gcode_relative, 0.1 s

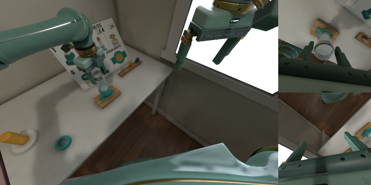R 345 -226 336, 0 0 -100, 0 100 0, 110. L 515 100 178, 0 0 -100, 80 -59 0, 62. Base. Camera 150 -15 512, 57 -12 -81, -20 -98 0

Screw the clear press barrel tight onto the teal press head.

T2 G91 G1 X-0.2 Y-0.4 Z-0.5 A0.0 B-0.1 C10.8 S62.1
